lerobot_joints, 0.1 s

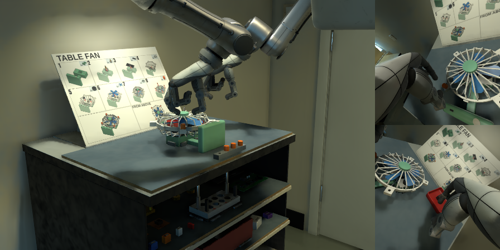R joints 80 57 -122 99 9 -13 93, 647 -196 113, 0 1 -100, 79 61 1, 22, tips 15 24 122, 17 78 123, 7 47 80, -11 44 71. L joints 80 22 -105 109 57 -98 162, 548 24 113, 0 0 -100, -64 -77 0, 17, tips 16 -28 122, 18 -73 123, 7 -49 74, -11 -43 68. Torso joints 834. Camera -245 675 346, 75 -62 -25, -64 -77 -2
{"right_j1.pos": 80.0, "right_j2.pos": 56.9, "right_j3.pos": -121.7, "right_j4.pos": 99.0, "right_j5.pos": 8.6, "right_j6.pos": -13.4, "right_j7.pos": 92.8, "right_grip.pos": 22, "right_thumb_x.pos": 15.3, "right_thumb_y.pos": 23.7, "right_thumb_z.pos": 121.8, "right_index_x.pos": 17.0, "right_index_y.pos": 77.8, "right_index_z.pos": 123.2, "right_middle_x.pos": 6.9, "right_middle_y.pos": 46.8, "right_middle_z.pos": 79.7, "right_ring_x.pos": -10.6, "right_ring_y.pos": 43.7, "right_ring_z.pos": 71.2, "left_j1.pos": 80.0, "left_j2.pos": 22.4, "left_j3.pos": -104.9, "left_j4.pos": 109.5, "left_j5.pos": 56.7, "left_j6.pos": -97.5, "left_j7.pos": 161.8, "left_grip.pos": 16, "left_thumb_x.pos": 16.0, "left_thumb_y.pos": -27.9, "left_thumb_z.pos": 121.9, "left_index_x.pos": 17.6, "left_index_y.pos": -73.0, "left_index_z.pos": 123.2, "left_middle_x.pos": 6.8, "left_middle_y.pos": -48.6, "left_middle_z.pos": 74.2, "left_ring_x.pos": -11.1, "left_ring_y.pos": -43.3, "left_ring_z.pos": 67.9, "t1.pos": 834.4}

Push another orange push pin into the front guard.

{"right_j1.pos": 79.6, "right_j2.pos": 56.9, "right_j3.pos": -121.5, "right_j4.pos": 98.8, "right_j5.pos": 8.4, "right_j6.pos": -13.4, "right_j7.pos": 92.8, "right_grip.pos": 22, "right_thumb_x.pos": 15.5, "right_thumb_y.pos": 23.6, "right_thumb_z.pos": 121.9, "right_index_x.pos": 17.0, "right_index_y.pos": 77.9, "right_index_z.pos": 123.2, "right_middle_x.pos": 6.9, "right_middle_y.pos": 46.9, "right_middle_z.pos": 79.4, "right_ring_x.pos": -10.6, "right_ring_y.pos": 43.7, "right_ring_z.pos": 71.3, "left_j1.pos": 81.2, "left_j2.pos": 19.8, "left_j3.pos": -105.3, "left_j4.pos": 114.8, "left_j5.pos": 56.8, "left_j6.pos": -100.0, "left_j7.pos": 164.7, "left_grip.pos": 16, "left_thumb_x.pos": 15.5, "left_thumb_y.pos": -28.4, "left_thumb_z.pos": 121.9, "left_index_x.pos": 17.5, "left_index_y.pos": -73.3, "left_index_z.pos": 123.0, "left_middle_x.pos": 6.8, "left_middle_y.pos": -48.2, "left_middle_z.pos": 78.6, "left_ring_x.pos": -11.1, "left_ring_y.pos": -43.1, "left_ring_z.pos": 70.6, "t1.pos": 836.1}
